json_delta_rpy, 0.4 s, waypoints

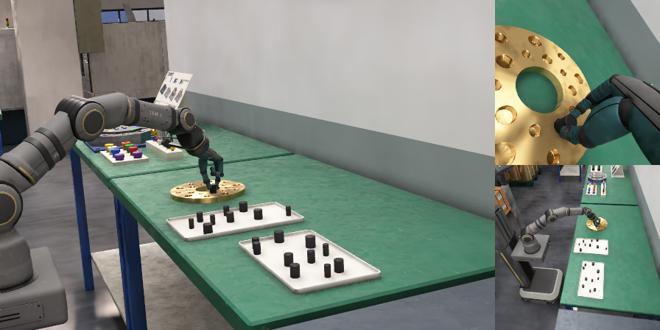R 624 295 40, 0 0 -100, 93 37 0, 5, tips 13 27 105, 13 53 105, 5 37 55. Base. Camera 71 -1336 441, 37 91 -20, 92 -38 -5

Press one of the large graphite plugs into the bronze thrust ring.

{"arm": {"position": {"x": 1.9, "y": 1.0, "z": -4.8}, "rotation": {"roll": -0.2, "pitch": 0.1, "yaw": -0.4}, "grip": 0.00, "thumb": {"thumb_x": 0.2, "thumb_y": 7.5, "thumb_z": -1.9}, "index": {"index_x": 1.0, "index_y": -7.5, "index_z": -2.0}, "middle": {"middle_x": -0.1, "middle_y": 0.0, "middle_z": -0.1}}}
